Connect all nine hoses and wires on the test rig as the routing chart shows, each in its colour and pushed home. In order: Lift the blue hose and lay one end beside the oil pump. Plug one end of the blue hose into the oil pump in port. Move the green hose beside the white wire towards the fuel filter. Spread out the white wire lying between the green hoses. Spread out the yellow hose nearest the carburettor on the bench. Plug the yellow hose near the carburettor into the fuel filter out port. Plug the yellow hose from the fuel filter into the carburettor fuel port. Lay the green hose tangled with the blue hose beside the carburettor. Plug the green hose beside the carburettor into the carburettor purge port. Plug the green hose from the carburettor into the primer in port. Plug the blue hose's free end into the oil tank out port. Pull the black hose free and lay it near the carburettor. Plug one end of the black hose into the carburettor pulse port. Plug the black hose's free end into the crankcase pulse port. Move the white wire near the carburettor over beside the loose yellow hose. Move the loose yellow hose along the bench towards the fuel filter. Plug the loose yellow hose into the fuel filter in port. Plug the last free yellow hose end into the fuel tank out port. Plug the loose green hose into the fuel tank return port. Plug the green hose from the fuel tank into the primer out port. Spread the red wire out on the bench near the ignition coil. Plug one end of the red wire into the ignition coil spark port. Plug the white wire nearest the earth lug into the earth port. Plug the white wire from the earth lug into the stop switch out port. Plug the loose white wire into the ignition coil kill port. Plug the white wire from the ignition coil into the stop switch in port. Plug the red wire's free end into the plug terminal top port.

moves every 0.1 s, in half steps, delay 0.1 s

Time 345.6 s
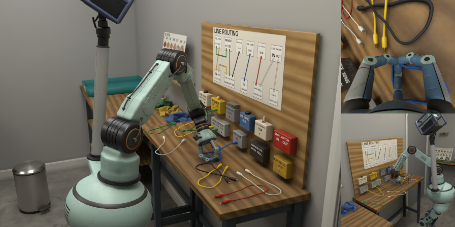C518 R545679633530579446462562569000t500494635i508503634m492504633e498562621

R487488509500462500500
R487488511500458500500
R489488512500456500500
R489490512500456500500
R489496512500458502500
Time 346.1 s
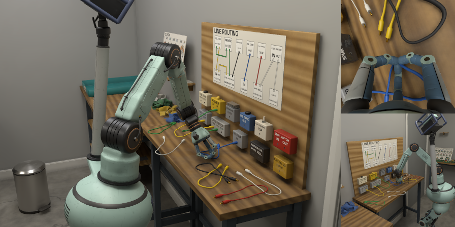C518 R542676636548579461439562550000t500494635i508503634m492504633e492555618

R489500514501458502500
R489502514501458502500
R489504514501460502500
R490504514501460502500
R490506514501460502500
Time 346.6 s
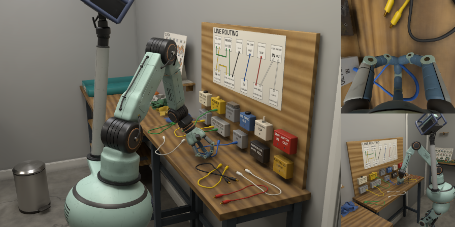C518 R539677640558580483423560523000t500494634i508503634m492504633e488550615

R491504512501464502500
R491502510501470502500t500508493
R494502507500482500500t500502495i494498494m505497495
Rt500491498i505504498m495503498
Rt500483499i512508499m488508499
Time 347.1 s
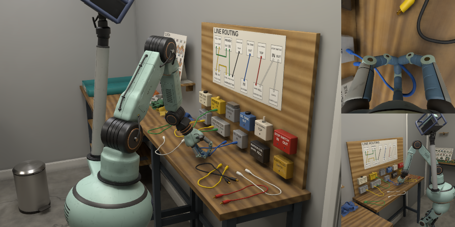C518 R537678643559581498419559503000t500494634i508503633m492504633e487547612

Rt500482501i513509500m487509500
Rt500489500i511507501m490507501
Ri505503501m496503501
Ri501501500
Rm500499500
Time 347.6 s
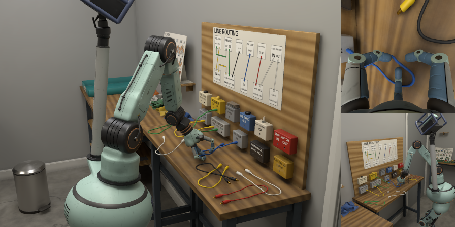C518 R537678644559581498420559503033t500475633i522512633m479513632e487548612

hold
R500498500
R500486500501500504500
R500470502501500506500
R501458502501500506500
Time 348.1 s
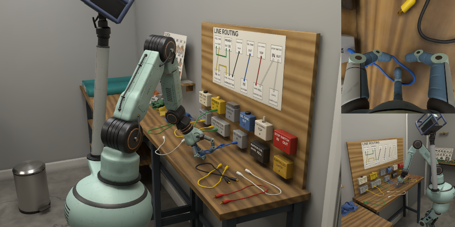C518 R537675644558582498418558503033t500475632i521512632m479512632e487547611

R501452502500500508500
R500450502500500508500
R498452500500500508500
R500458500500500508500
R501468502
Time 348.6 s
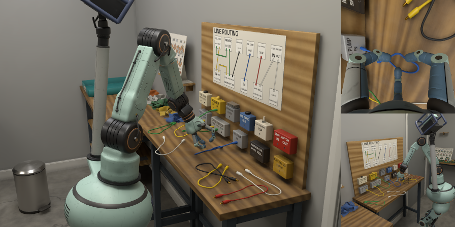C518 R537663644552585499415552503033t500475632i521512632m479512632e482539601

R501482502
R500494500500500502500
hold
hold
hold
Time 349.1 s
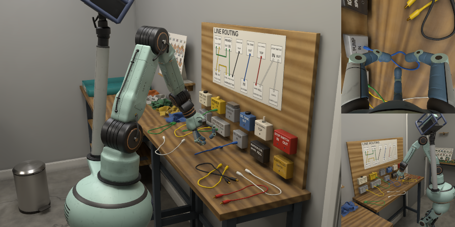C518 R537659644550587499413550503033t500475632i521512632m479512632e480537598

R509498514500504510500
R519492533503506523500
R534484557504508536500
R544476574504510542500
R549480588506510545500
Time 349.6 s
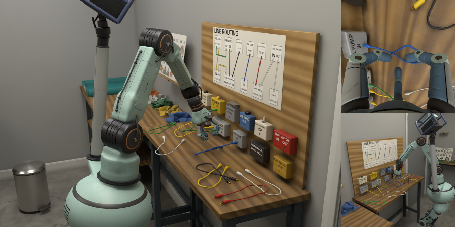C518 R542657653532595498406532508033t500475632i521512632m479512632e484539600

R553490595506510545500
R546502585504510536500
R531512561503508523500
R514514534503504513500
R505508514
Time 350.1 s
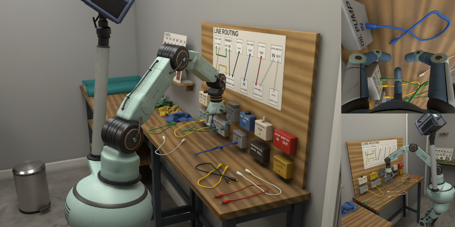C518 R552657674501600499401501517033t500475632i521512632m479512632e499556613

hold
hold
hold
hold
R503512497500512500500
R505526495500524500500
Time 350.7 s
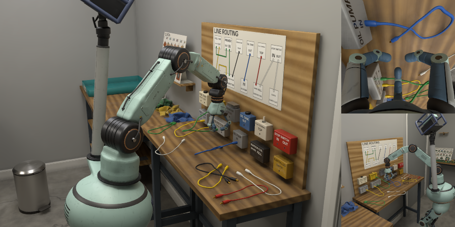C518 R552657674500600500401500517033t500475632i521512632m479512632e501558615

R510544492500536498500
R511558488500546498500
R510564486500548500500
R510562486500544500500
R506552491500530500500
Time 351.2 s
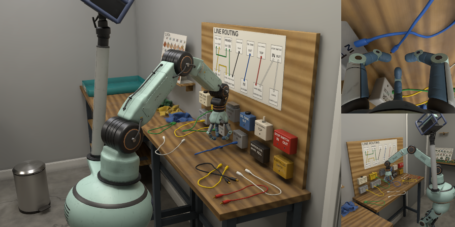C518 R554670672500600500413500550033t500475632i521512632m479512632e505563616

R503542495500514500500
R500530498500504498500
R500526498t500501500
R500520500
Rt500506500i495497500m505498500
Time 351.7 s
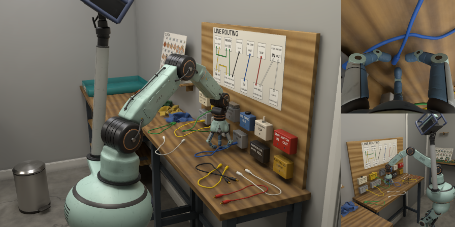C518 R556679671501600499422501562033t500475632i521512632m479512632e507567618

Rt500512500i490494500m510495500
Rt500506500i495497500m506497500
Rt500502499i497498498m503498498
Rt500505496i493496495m507496495
Rt500509494i489494492m511493492
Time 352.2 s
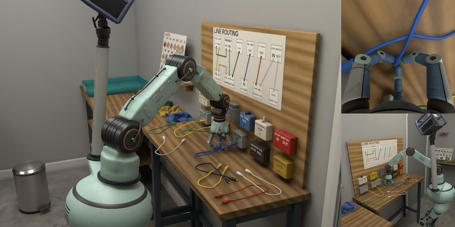C518 R556681671502600499422502562018t500482633i515508632m485509632e507568619

hold
Rt500507497i493496496
Rt500507497m506495496
R498502500t500507497i495496497
Rt500508497m506495497
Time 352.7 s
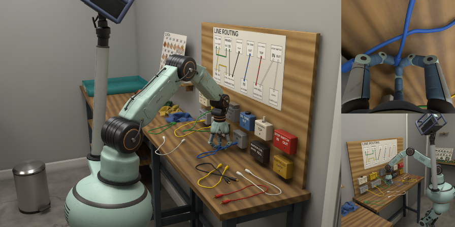C518 R556681671502600499421502562007t500485631i507506628m492506628e507568619

hold
hold
R499490498t500509495i494494495m506494495
R499476496
R499466496
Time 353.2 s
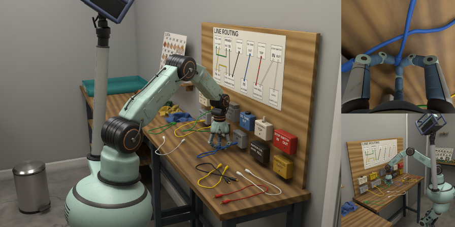C518 R556680670501600499421502562007t500485632i508507630m493507630e507567618

R499462496
R499462496
R496462493500498502500
R492464480500496502500
R490466463500498500500
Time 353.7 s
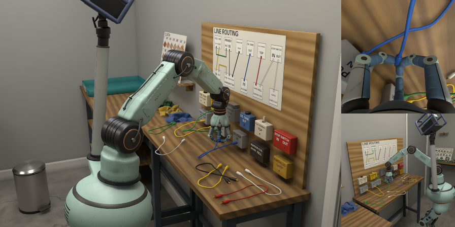C518 R555670669501600500421501561008t500485632i508507630m493508630e505562615

R491480442500508500500
R498494430500520500500
R509504436500534500500
R518508449500546502500
R523512456498550501500
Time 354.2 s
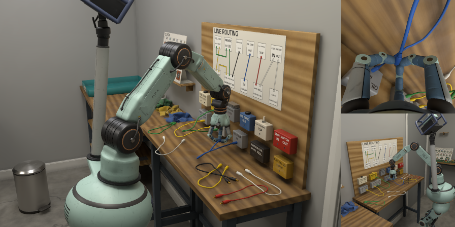C518 R554666656501600500427500569008t500485632i508507630m493508630e502553606

R524514458498550500500
R522514458498550500500
R522514458500548500500
R524518458500548500500
R523524462500546500500
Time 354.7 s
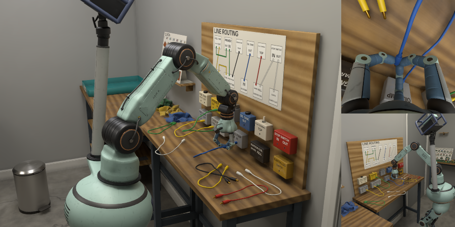C518 R560669644500600499466501594008t500485632i508507630m493508630e506553602

R521536472498538500500
R519544482498526500500
R512540493500512500500
R505526497
R500512500
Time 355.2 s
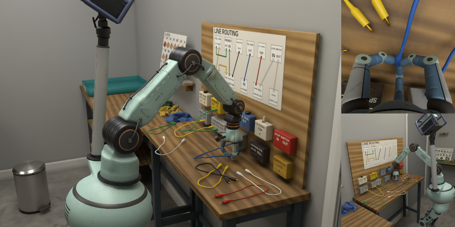C518 R566678636500600499500501600008t500485632i508507630m493508630e512558601

R500504500
hold
hold
R500500500500502500500t500507497i495495497m504495497
Rt500502499i498498499m501498499
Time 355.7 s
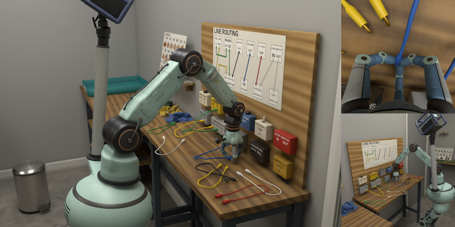C518 R566681636500600499500501600008t500485632i508507630m493508630e512559601

Rt500499500i501500500m499500500
Rt500497500i503502500m497502500
Rt500495499i505503500m496503500
Rt500490501i512505501m488505502
Rt500493500m489503502
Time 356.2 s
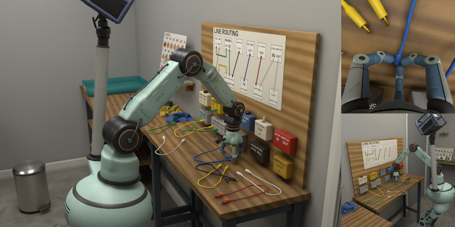C518 R566681636500600499501501600016t500481632i511509631m490510630e512559601

Rt500497500i508502502
Rm496500501
hold
R500498500
R500482500
R501466502
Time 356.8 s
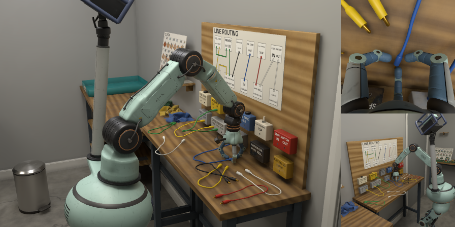C518 R566681636500600499501501600032t500476633i520512633m480512632e512559601

R500452502
R498444500
R498448500
R500462500
R500480500
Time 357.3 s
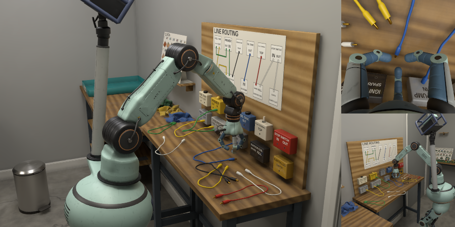C518 R566669636500600499501501600032t500476633i520512633m480512632e508553598

hold
hold
hold
hold
R492494498501490494500t500502499i498499499m501499499
R482486498501478486500t500505498i495497497m505497497
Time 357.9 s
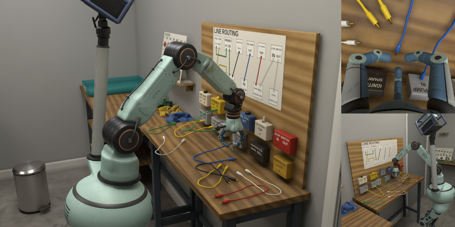C518 R566666636500600499500501600032t500476633i520512633m480512632e507552598

R472478495500464475500t500502499i498499499m502499499
R466476494497452469500t500504499i495497498m505497498
R464476496492444465500t500498501i502501501m498501502
R467480498488438464500t500501500i497498499m502499500
R473486502484434465500t500498501i502501502m498501502
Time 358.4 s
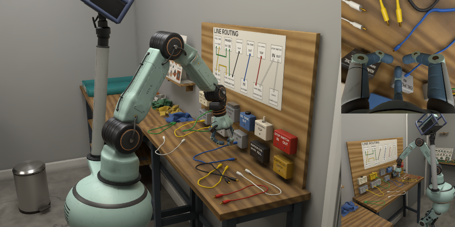C518 R558660635527596502460509591024t500479632i517510631m483510631e494542594

R480492506479434468500t500502499i497498499m503498499
R486496507472434469500t500500501i502501502m499500501
R488502507468436470500
R486508509466438471500
R486512509464440471500m499501501
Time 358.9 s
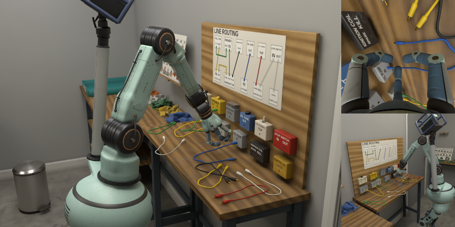C518 R554658636551586505423544546024t500479632i517510632m483510632e486537592

R486518507465444473500
R486522507468452478500
R488520505475466484500
R491516502482478490500
R496510499491488496500
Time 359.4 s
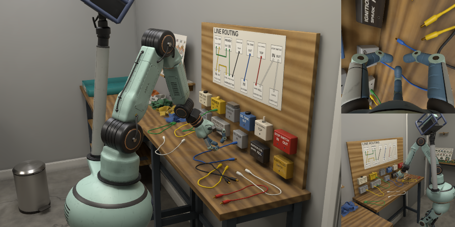C518 R551663638564576507424565499025t500479633i518510633m482510633e486540598

hold
R500500500
hold
hold
hold
R515508497
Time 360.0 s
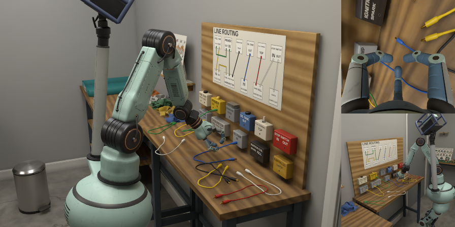C518 R550664638565575507425566492025t500479633i518510633m482510633e487540599

R532518493500498500500
R551528492500494500500
R562536490500494500500
R558542491500494500500
R545544494
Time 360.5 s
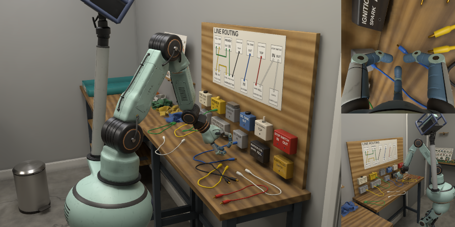C518 R560670636565575509425566490025t500479633i518510633m482510633e494545601

R523538497
R506528499500498498500
R500514500
R498506500500500500500
hold
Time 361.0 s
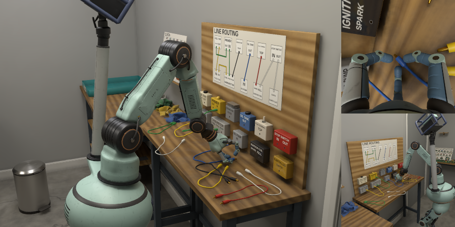C518 R566678636565575511426566488025t500479633i518510633m482510633e502552604

hold
hold
R496504499
R494508499
Ri499501500
hold
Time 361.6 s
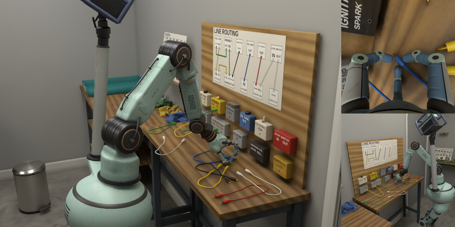C518 R566679636565575510426566489024t500479633i518508632m482509632e502552605

R499506498t500505500i495500500m505500500
hold
Rt500505500m505500500
R500504500t500504500i495500501m505500501
Rt500504500i495500501m504499501
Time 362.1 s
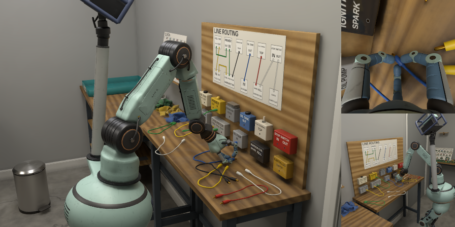C518 R565679635565575510426566489015t500484633i515506632m486506632e502552604

Rt500504500m504499500
Rt500501499i497500498m503500498
Rt500503497i493498495m507498495
Rt500506495i489496491m511496491
Ri488496491m512495491
